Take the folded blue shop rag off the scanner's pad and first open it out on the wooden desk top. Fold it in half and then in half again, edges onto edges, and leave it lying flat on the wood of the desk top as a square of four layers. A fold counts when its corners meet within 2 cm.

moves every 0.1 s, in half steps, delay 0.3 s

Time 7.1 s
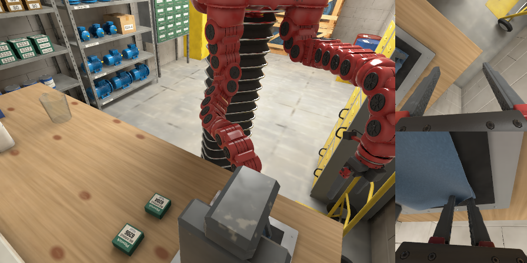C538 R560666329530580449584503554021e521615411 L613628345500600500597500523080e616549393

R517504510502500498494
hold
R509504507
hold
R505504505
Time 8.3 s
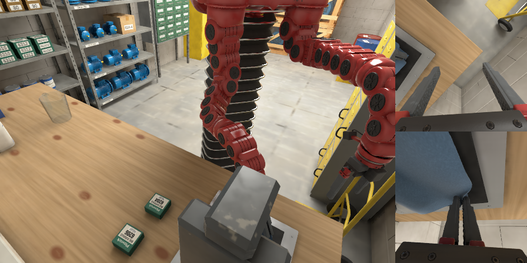C538 R563666331530580449584503554005e522615412 L613628345500600500597500523080e616549393

hold
R506504503
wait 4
R506502503
hold
R504500503
hold
hold
R504498503
hold
hold
hold
R504498501500500498497
R504496501
hold
R502494500
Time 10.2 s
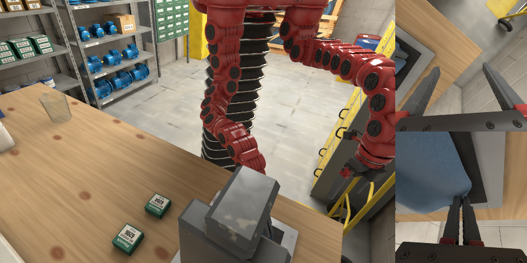C538 R564666331530581449584503554004e522615412 L613628345500600500597500523080e616549393

R502494500500500500500
hold
R502494502500500500504
R502494502
R500494502
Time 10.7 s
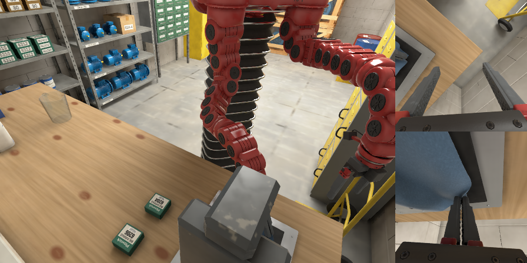C538 R564666331531581450584502554002e522615412 L613628344500600500597500523080e616549393

hold
hold
hold
hold
hold
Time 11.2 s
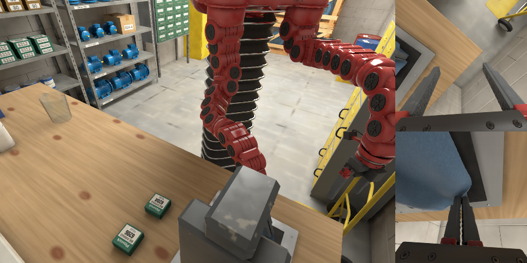C538 R564665331531581450584502554002e522615411 L613628344500600500597500523080e616549393

R500468500 L492496501499504504500
R498438498 L486496498499506508500
R497410495500502502500 L481498491496510514500
R497396493499502504500 L479500481491510517497
R498386488499506506500 L474508468481512521500
R501376482497508506500 L470514457471512522493e542560516
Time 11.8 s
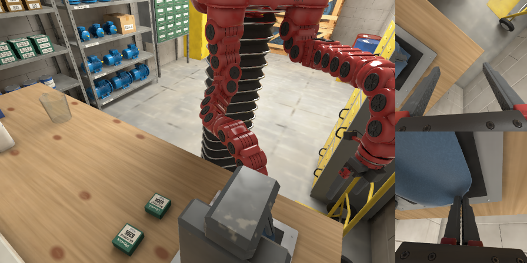C538 R564658331530580449584502554002e521611410 L611628344497600500598502520080e617552393

R503370476495510507500 L468516457461512521500e547584537
R506370475493510507500 L467510461455514520497e533606553
R504376474491512507500 L463502476451516515500e506624568
R504378474489512506500 L463488489448518511496e476626579
R503380476487512506500 L463478503447518504500
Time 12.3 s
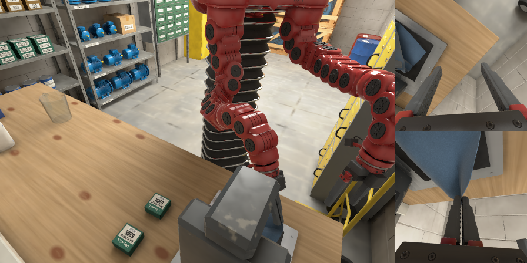C538 R564639328526580446586506551002e522602406 L607631337486598487598515512070e621560395

R506378475485512506500 L467468518447518501496
R506374475483514508500 L469462536450518495500
R506370473482514510500 L470460552453518491497
R506366475480516511500 L470462566458518486500
R507360477480516511500e575434483 L471464577462518482497
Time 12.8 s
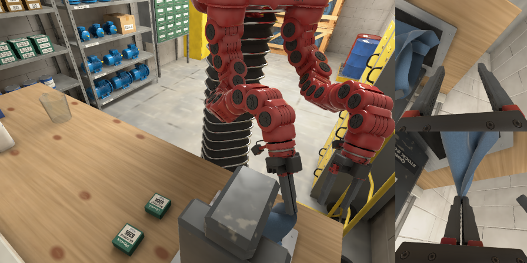C538 R564616322518577439589513543002e527589401 L600628336478589459598521493062e616582409

R506362485482516512500e581432485 L471468577468514483500
R506362489486516512500 L470470570474512484496
R503366494490516511500 L469472558478508487500
R503368496495514507500 L471472548479508489500
R503378496500512500500 L471474536481506493500
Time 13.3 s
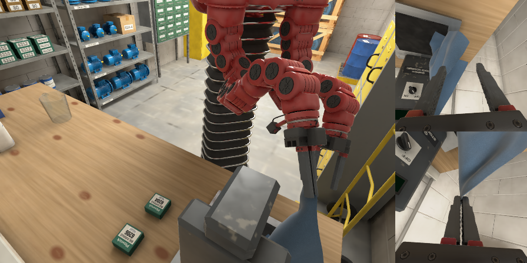C538 R566589317506570429592525532002e541573397 L594621349479575437597509477052e587591430

R502390498507508497500 L472476528482506495500e471520536
R502424502507504495500 L477482519
R501456504 L484486510492502497497
L493492505496500497497
hold
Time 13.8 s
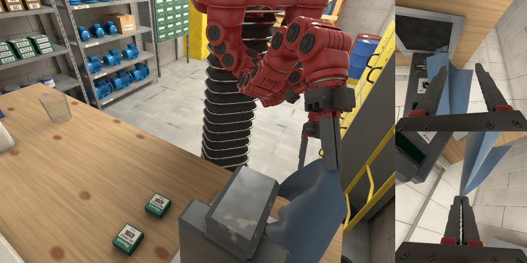C538 R566569316501570428593525526002e555559397 L589617356479568430596502473052e579593438

hold
hold
hold
hold
hold
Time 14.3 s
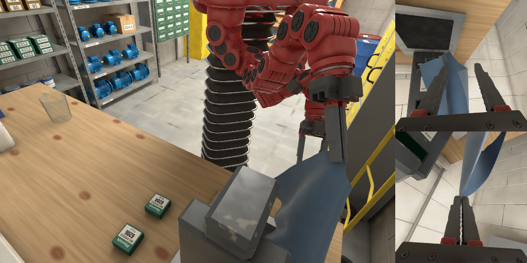C538 R566565316501571429593524526002e559553397 L588616356480567429596500472049e578595440

hold
L499496504
hold
hold
hold
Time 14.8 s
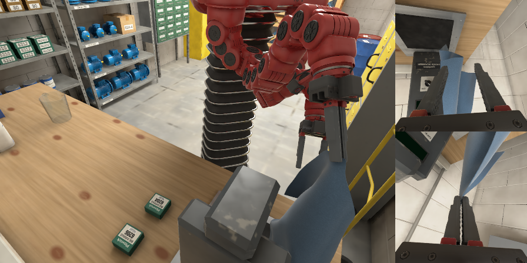C538 R566565316501571429594524526002e559553397 L588616356480567429596500472049e578595440

hold
hold
L502496502
hold
hold
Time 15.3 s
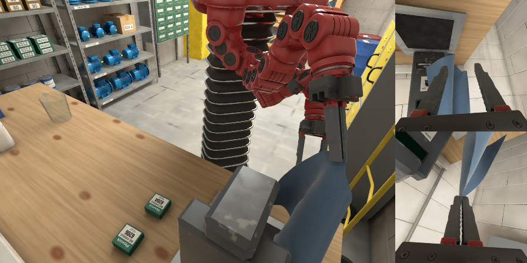C538 R566565316501571429594524526002e559553397 L588616356480567429596500472049e578595440

hold
hold
hold
hold
hold
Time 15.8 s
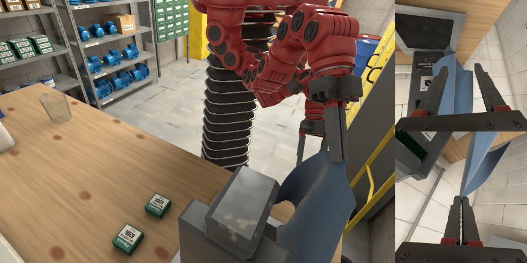C538 R566565316501571429594524526002e559553397 L588615356480567429596500472049e578595440

hold
hold
hold
hold
hold
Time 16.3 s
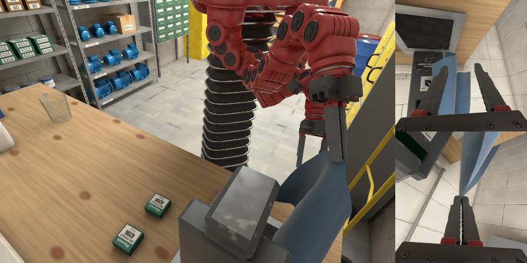C538 R566565316501571429594524526002e559553397 L588615356480567429596500472049e578595440

hold
hold
hold
hold
hold
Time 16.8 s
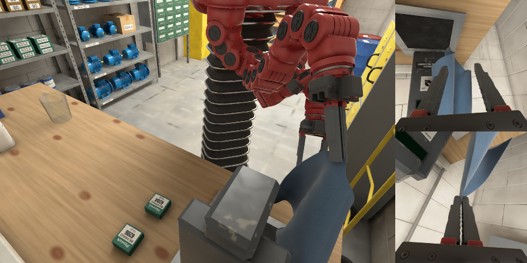C538 R566565316501571429594524526002e559553397 L588615356480567429596500472049e578595440

hold
hold
hold
hold
hold
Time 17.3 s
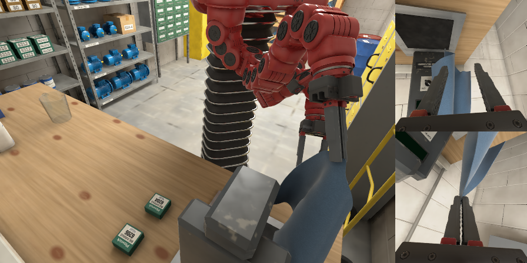C538 R566565316501571429594524526002e559553397 L588615356480567429596500472049e578595440

hold
hold
hold
hold
hold
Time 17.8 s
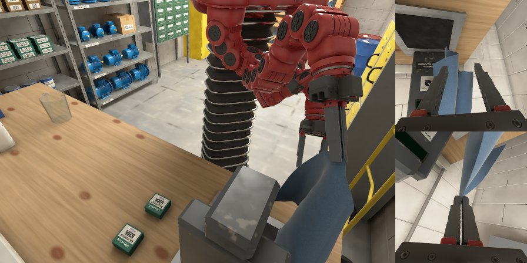C538 R566565316501571429594524526002e559553397 L588615356480567429596500472049e578595440

hold
hold
hold
hold
hold
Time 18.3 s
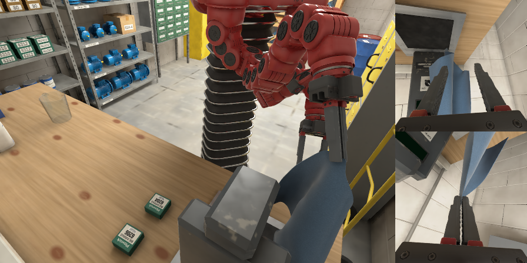C538 R566565316501571429594524526002e559553397 L588615356480567429596500472049e578595440

hold
hold
hold
hold
hold
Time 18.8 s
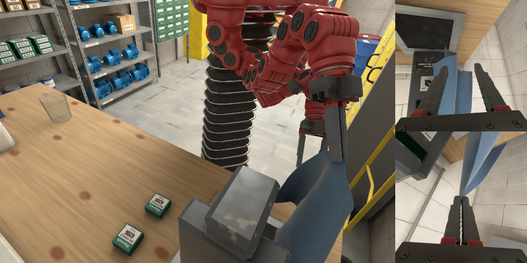C538 R566565316501571429594524526002e559553397 L588615356480567429596500472049e578595440

hold
hold
hold
hold
hold
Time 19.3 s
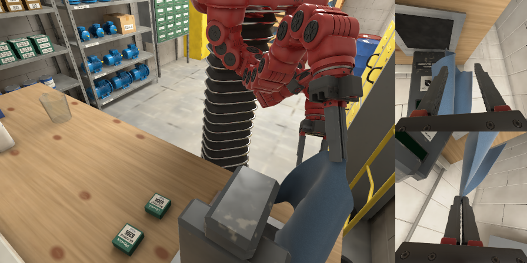C538 R566565316501571429594524526002e559553397 L588615356480567429596500472049e578595440

hold
hold
hold
hold
hold
